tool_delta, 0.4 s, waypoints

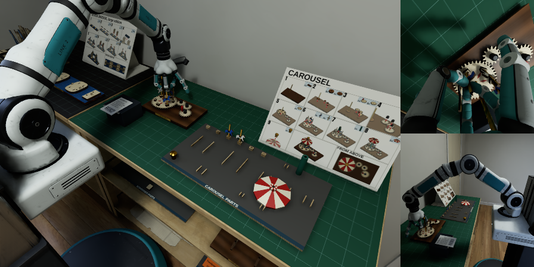R -143 571 992, 8 99 -10, -59 -3 -81, 6, tips 0 -10 133, 89 -29 145, 7 9 134, -7 9 133, -100 -32 140. Base. Camera 644, 1 65 76, 100 -1 0

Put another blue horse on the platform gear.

R501500489500500500509t500494501i516495490m502504499r499503500l490497492 B500500500
